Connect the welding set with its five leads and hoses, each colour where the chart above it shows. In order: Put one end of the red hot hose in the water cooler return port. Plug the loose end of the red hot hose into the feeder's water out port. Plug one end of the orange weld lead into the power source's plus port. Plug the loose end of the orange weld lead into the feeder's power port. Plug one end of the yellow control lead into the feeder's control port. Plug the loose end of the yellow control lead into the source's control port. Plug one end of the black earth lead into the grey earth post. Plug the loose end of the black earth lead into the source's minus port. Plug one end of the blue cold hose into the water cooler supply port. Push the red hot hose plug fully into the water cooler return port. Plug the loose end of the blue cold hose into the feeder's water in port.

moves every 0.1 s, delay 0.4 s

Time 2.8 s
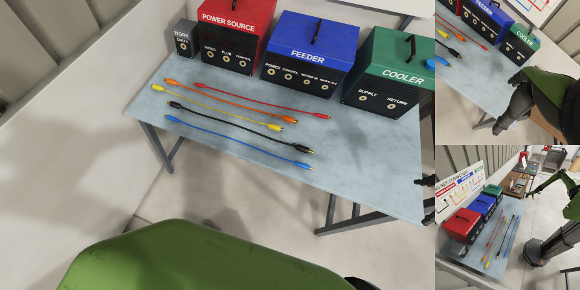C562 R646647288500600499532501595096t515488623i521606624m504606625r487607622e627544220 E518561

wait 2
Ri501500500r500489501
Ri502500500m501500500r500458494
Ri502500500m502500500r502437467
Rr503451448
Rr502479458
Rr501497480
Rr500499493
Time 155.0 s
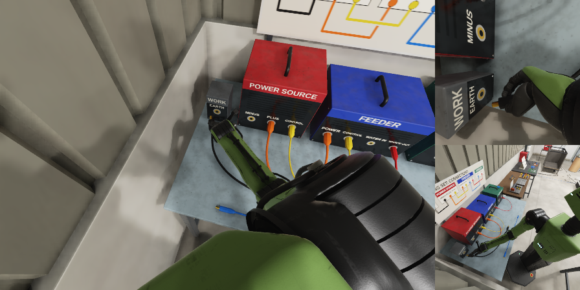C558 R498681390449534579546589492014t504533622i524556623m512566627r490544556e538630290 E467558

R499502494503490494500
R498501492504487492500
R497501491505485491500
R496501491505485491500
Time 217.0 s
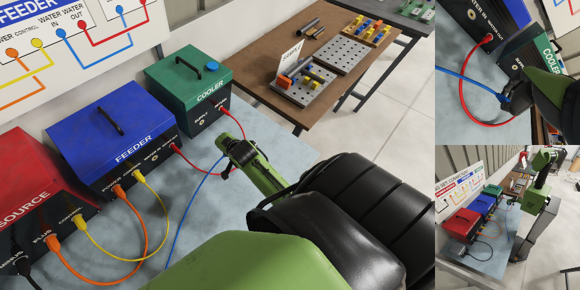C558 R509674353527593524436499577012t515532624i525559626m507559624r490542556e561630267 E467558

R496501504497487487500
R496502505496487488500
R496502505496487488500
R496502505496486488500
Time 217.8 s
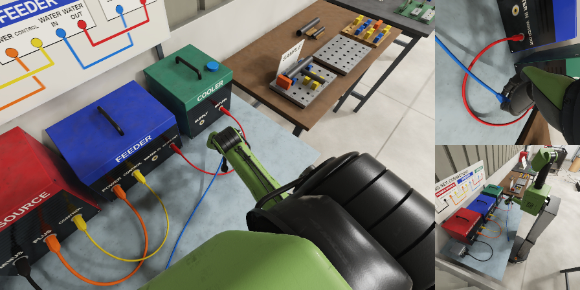C558 R507676357551580532418534546012t516532624i525559626m507559624r490542556e547633275 E467558

R498502504495485490500
R498501504495485490500
R497501504494485491500
R497501504494485491500
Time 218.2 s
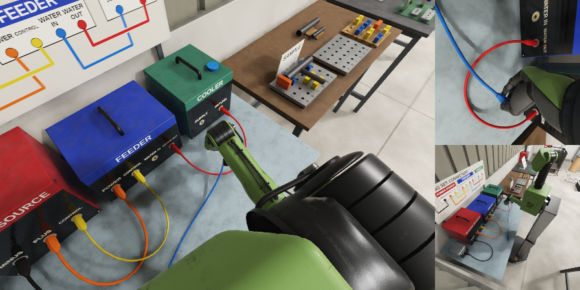C558 R506676359556573538417550525012t516532624i525559626m507559624r490542556e542633280 E467558

R498501504494484492500
R498501504495484492500
R498501504494484492500
R498501504494484492500
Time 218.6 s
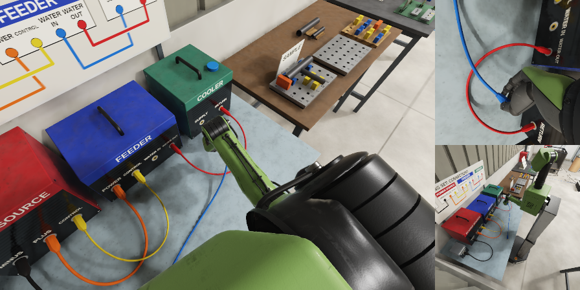C558 R505677361557569546422563503012t516532624i525559626m507559624r490542556e537632284 E467558

R498501505494484493500
R497502506494484493500t503527489r500501500
R495503509494484494500
R491505517496486496500
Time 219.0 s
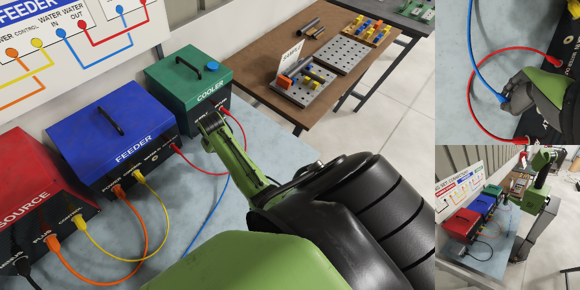C558 R504678363553566553433571479012t516532624i525559626m507559624r490542556e533631287 E467558

R486507524499489499500
R485507523500494501500t504529488i495482493
R488506517501497501500t505532486i495480492m499487494
R493503509t505535483i495478490m499485493
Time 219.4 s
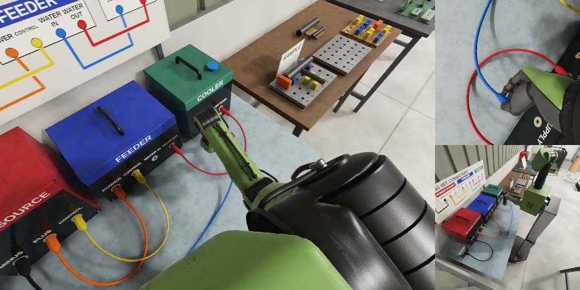C558 R503679365546566559448574458012t515532624i525559626m507559624r490543556e529630292 E467558

Rt505534484i496479490m499486493
Rt504530487i495481492m498487494
R500500500t504527489i494484493m498489495
hold
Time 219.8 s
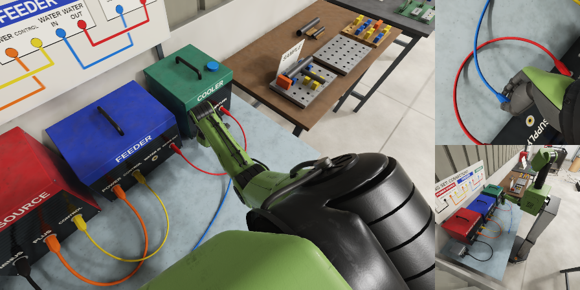C558 R498682375540566563453574452012t515533624i524559626m507559624r490543556e523626299 E467558

Rm499490496
hold
hold
R497500503503499501500
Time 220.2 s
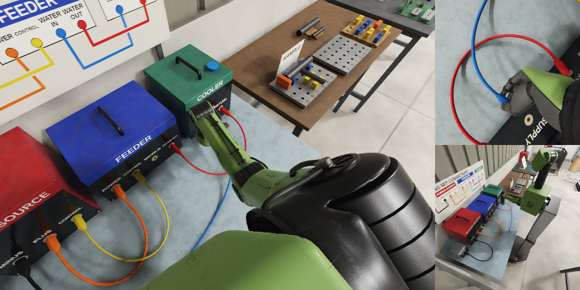C558 R497682376540566564453574453011t514533624i526558626m506559624r490543556e523625300 E467558

R493500506505497503500
R490500508506496504500
R489500509506496504500
R490500508506496503500
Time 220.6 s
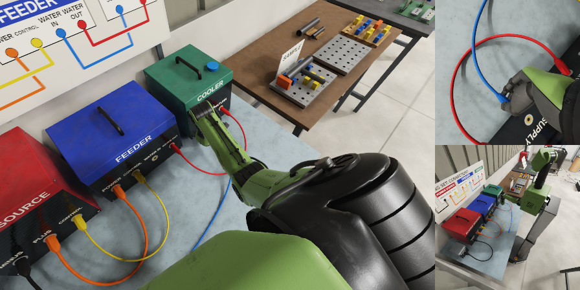C558 R497682376540566564453574453011t514533624i525559626m506558624r490543556e523625300 E467558

R492499507505497503500
R496500503503498502500
R498500501
hold
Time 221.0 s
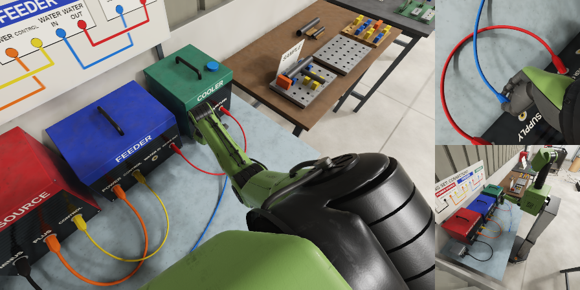C558 R493682379533562571451576457011t514533624i525559626m506558624r490543556e522626299 E467558

hold
hold
R498500502
R496500504500499500500
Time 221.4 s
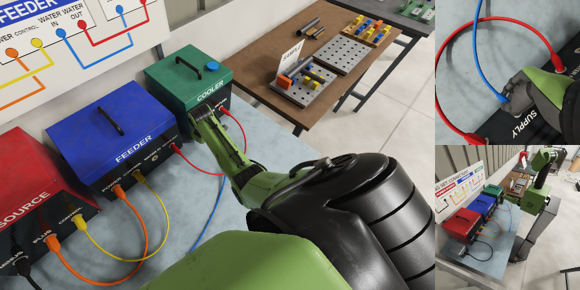C558 R491682381529559575451577459011t514533624i525559626m506558624r490543556e522626298 E467558

R495499505
R495499506499499500500
R495500505
R495499505500499500500t506527489i495482492
Rt506530487i495480492m500489495
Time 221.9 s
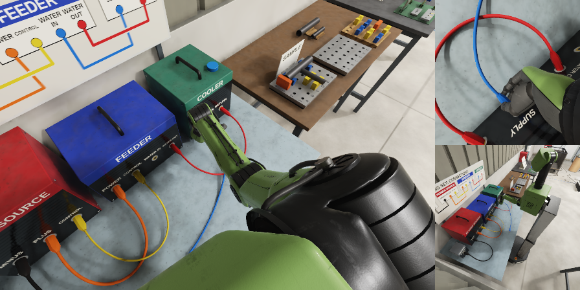C558 R490682382529559575451577458011t514533624i525559626m506558624r490543556e521625299 E467558

Rt506533484i495478490m500487493
Rt506536482i494476489m499485492
Rm498486493
Rt505537482i490476489
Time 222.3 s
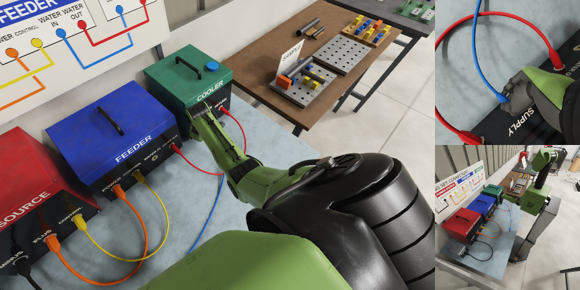C558 R489682384528560575452576457011t515533624i525559626m506558624r490543556e519624302 E467558

Rt506536482
R498499502
R497498504
R495497506
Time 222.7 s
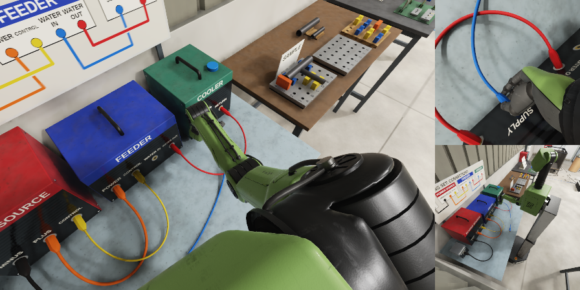C558 R488682384528560575452576457011t515533624i525559626m505558624r490543556e519624302 E467558

R494496508
R493496510
R491496511501500501500
R490496512i493475488m501484492
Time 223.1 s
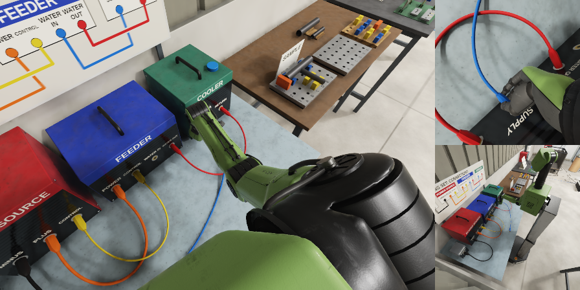C558 R488682385528560575452576457011t515533624i526559626m505558624r490543556e519624302 E467558

R491496512
R494497509501500501500t503535483i493474487m499485492
R498498503t501535483i495475488m497486493
R501499499
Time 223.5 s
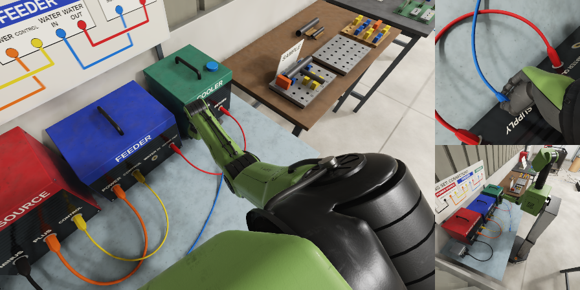C558 R486682386528561574452576456011t517534624i526559626m505559625r490543556e517622305 E467558

R502500499t500535483m499485492
R501500499501500500500
hold
R500499500
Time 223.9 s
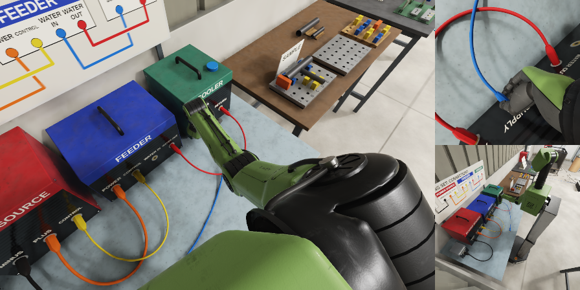C558 R486681386528561574451576456011t519534624i524560626m506559625r490543556e516621305 E467558

Rt501533484i496477489m500486492
Rt499526489i497480491m500489494r500500499
Rt499528488i495479491
R502500498m499489495
hold
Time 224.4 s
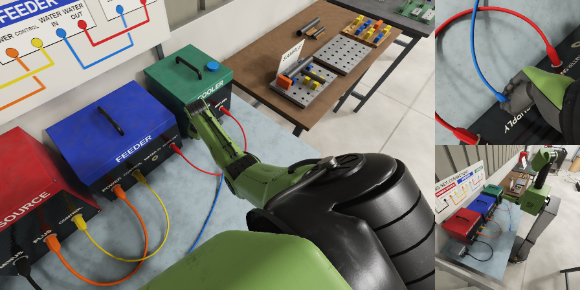C558 R487682386528560575451576457011t517534624i523560626m505559625r490543556e518622304 E467558

R502500498
R502500499t499517494i497488496m500494497
R501500500t500502500i500499500m500499500
R499498498499500500500t500499500i500501500m500501500
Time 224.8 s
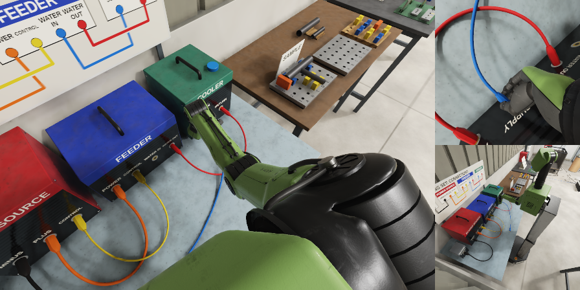C558 R487681386528560575451576457011t517533624i525559626m506559624r490543555e518623303 E467558

R498494493t500498500i500502500m500503500
R499488486498500500500t500497499i500503499m500504499
R505480477497501499500t500493500i500509499m500508500r500499502
R512476475497504499500t499493500i499509499m500508501r500498506
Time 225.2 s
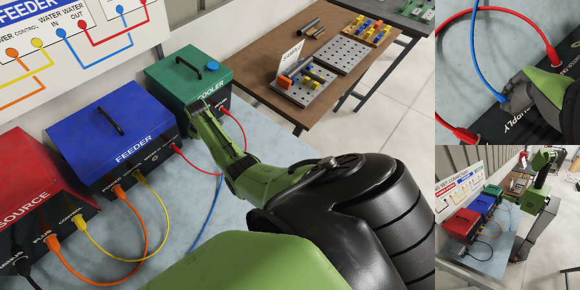C558 R487681386528560575451576457012t517532624i525560627m506559624r490543555e518623303 E467558

R518479480498510500500r500498508
R519485489499515501500i498501500r500498506
R514492498500517503500r500499505
R508496503501518504500
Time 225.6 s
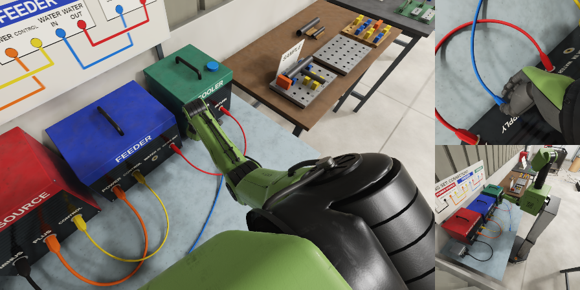C558 R487676380528562573451575455021t517528624i526565626m506564624r490543555e519625299 E467558

R506498505501519504500
R505499506501518505500r500500501
R505499506501518505500
R505499506501518505500
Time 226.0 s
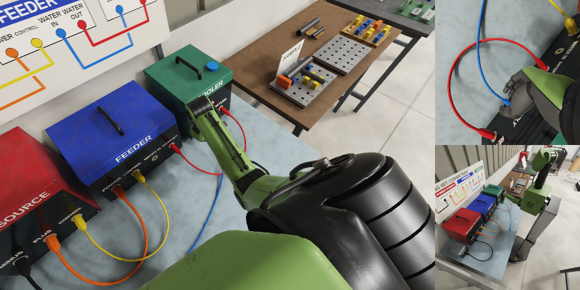C558 R493670374540564566442573464031t516524624i524570626m506569625r490540564e524627296 E467558

R505499506502518505500
R505499506502518505500
R505499505502518505500
R504499505502518505500
